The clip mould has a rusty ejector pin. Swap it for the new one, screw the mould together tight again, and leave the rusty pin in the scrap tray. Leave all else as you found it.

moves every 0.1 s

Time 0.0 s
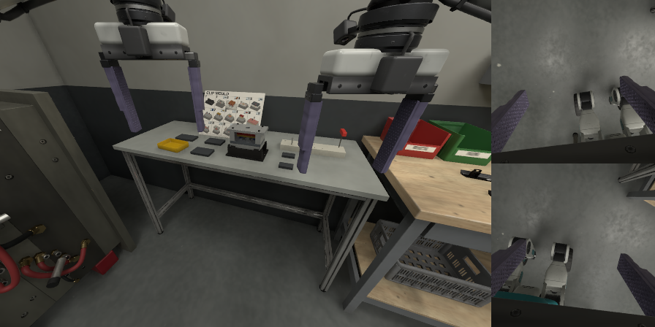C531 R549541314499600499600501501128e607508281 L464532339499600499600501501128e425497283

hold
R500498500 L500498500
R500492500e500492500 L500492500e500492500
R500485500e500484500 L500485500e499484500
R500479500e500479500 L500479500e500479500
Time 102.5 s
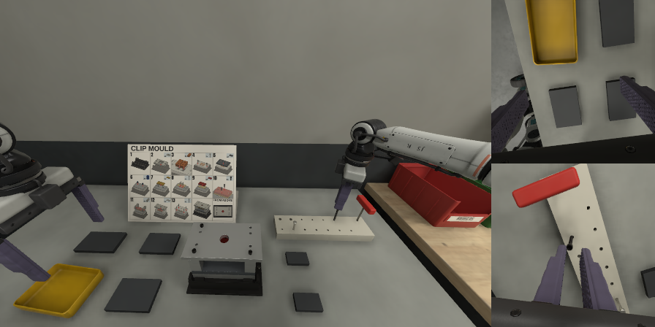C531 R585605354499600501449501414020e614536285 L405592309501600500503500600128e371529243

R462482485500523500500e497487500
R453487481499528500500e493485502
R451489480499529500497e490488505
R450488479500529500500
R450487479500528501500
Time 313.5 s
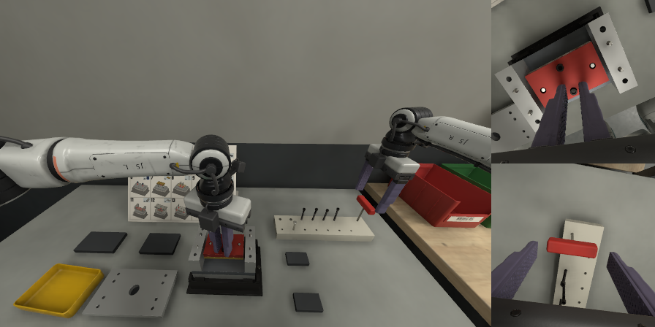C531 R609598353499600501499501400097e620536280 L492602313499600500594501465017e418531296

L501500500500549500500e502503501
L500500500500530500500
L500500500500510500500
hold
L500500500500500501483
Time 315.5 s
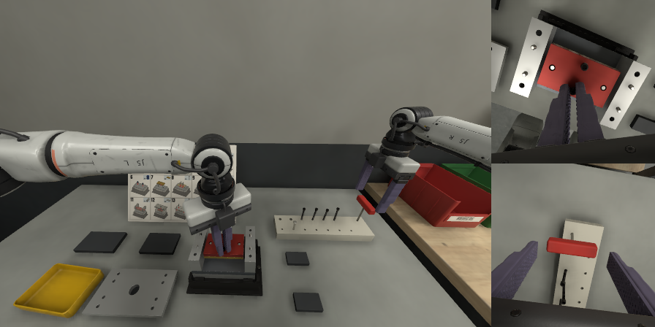C531 R609598353499600501499501400097e620536280 L491602313500600499582501557009e419527295

L499500500500448500500
L499500500500448500500e500491498
L499500500500448500500
L499500500500448500500
L499499500500448500500
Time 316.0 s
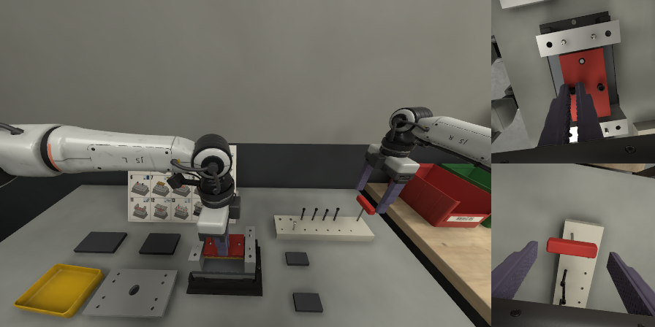C531 R609598353499600501499501400097e620536280 L491602312501600499496501600009e419524295

L499500500500448501500e502490498
L499500500500447501500
L499500500500447500500
L499500500500448500500
L499500499500448501500
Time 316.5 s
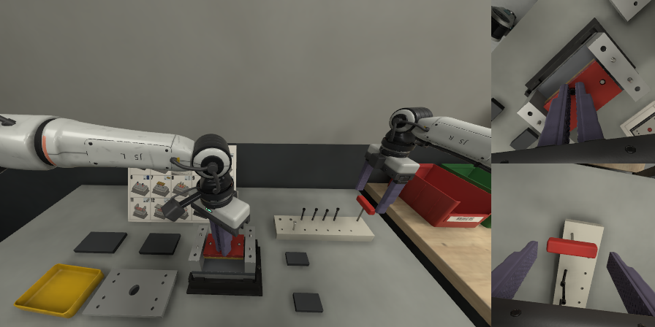C531 R609598353499600501499501400097e620536280 L491602312502600500414501550009e420520293

L499500499500448501500e505488497
L500500499500448500500
L500499499500448500500
L500499499500448500500
L500499500500448501500
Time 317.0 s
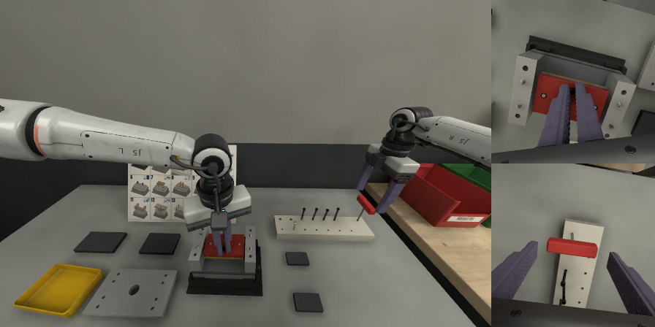C531 R609598353499600500499500400097e620536280 L492602312501600501407501464009e422514292

L500499500500448501500e507486496
L500499500500448500500
L500500500500447500500
L500500500500451500514
L500500500500470500508
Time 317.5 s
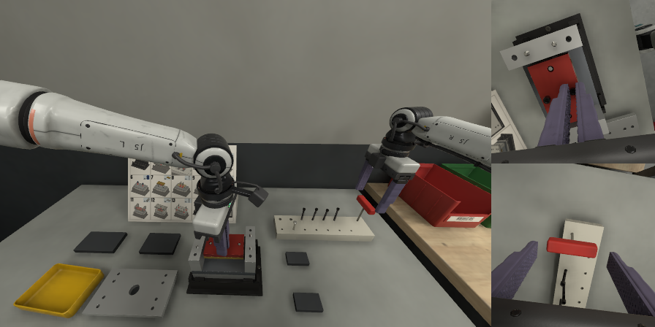C531 R609598353499600501499501400097e620536280 L493602312499600501480501402009e425508290

L500500500500490500500
hold
hold
hold
hold
hold
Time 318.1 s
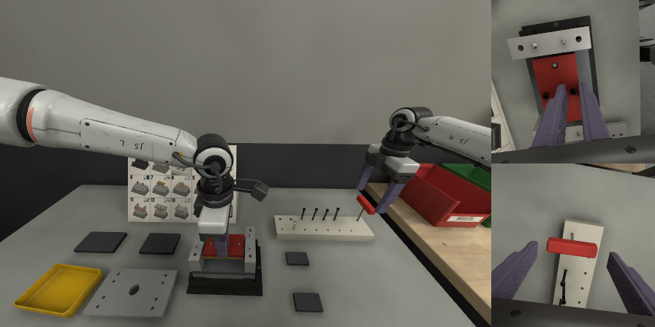C531 R609598353499600501499501400097e620536280 L493602313499600501497501400017e425507290

L500500500500522500500
L500500500500545500500
L500500500500552500500
L500500500500552500500e496509503
L500500500500552500500
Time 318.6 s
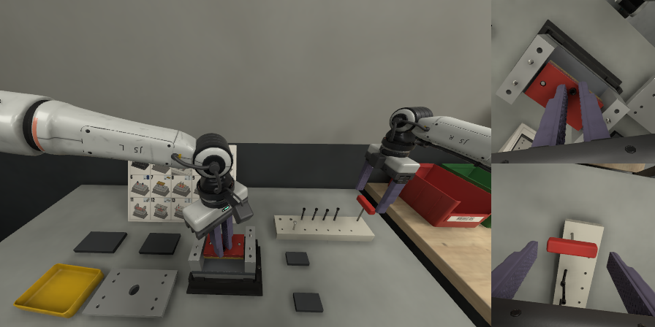C531 R609598353499600501499501400097e620536280 L492602312500600501424501435017e423512291

L500500500500552500500
L500500500500552500500
L500501500500552500500
L500501500500552500500
L500500500500552500500e497507502
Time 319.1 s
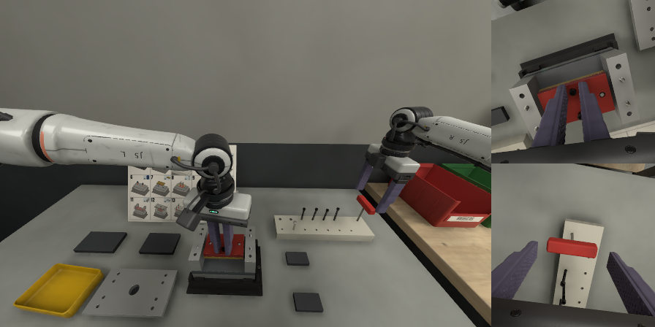C531 R609598353499600501499501400097e620536280 L491602311501600501404501529017e421518293

L500500500500552500500
L500500500500552500500
L500501500500553500500
L500500500500553500500
L500500499500552500500e499505501
